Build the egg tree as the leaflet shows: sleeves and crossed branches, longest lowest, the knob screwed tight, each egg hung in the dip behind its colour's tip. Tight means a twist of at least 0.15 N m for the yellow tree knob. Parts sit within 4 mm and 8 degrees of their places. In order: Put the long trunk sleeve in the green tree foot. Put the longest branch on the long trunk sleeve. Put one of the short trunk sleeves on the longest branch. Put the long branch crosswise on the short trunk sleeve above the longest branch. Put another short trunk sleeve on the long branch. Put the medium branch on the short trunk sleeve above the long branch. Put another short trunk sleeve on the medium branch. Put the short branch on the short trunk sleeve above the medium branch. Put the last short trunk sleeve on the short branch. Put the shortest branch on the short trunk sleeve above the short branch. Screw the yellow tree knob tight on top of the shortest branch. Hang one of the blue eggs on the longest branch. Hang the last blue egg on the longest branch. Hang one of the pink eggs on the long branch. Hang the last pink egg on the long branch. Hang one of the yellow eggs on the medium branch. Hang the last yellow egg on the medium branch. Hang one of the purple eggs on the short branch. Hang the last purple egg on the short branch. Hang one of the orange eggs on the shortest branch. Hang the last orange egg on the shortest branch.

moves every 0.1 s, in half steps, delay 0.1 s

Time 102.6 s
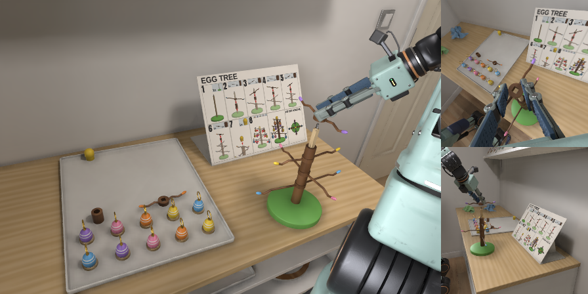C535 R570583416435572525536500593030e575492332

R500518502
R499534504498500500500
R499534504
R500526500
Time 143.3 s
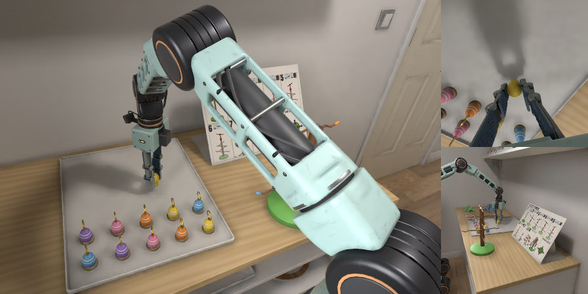C535 R465650427500600501530500595027e495536359

R564434493498482500500
R578436492498478500500
R584438492498476500500
R584440492498474498500e547444481
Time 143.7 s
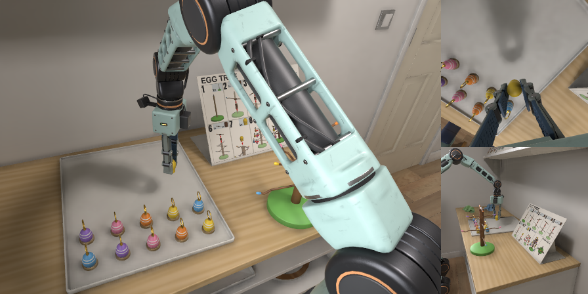C535 R479635425499600501516500599027e504521355

R584442492500474498500e546448479
R584440492500476498500
R586438493498476500500
R586440493498476500500
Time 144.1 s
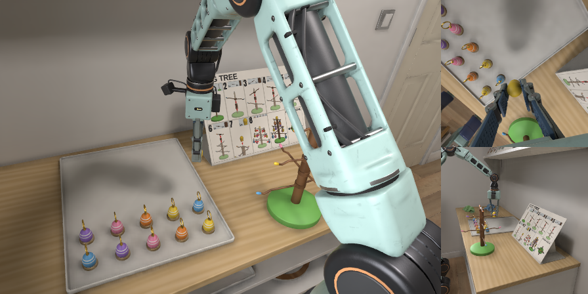C535 R498622423499600501497499600027e515509350

R584440492498476498500
R584440492500474498500
R584440492500474498500
R586440493498476500500
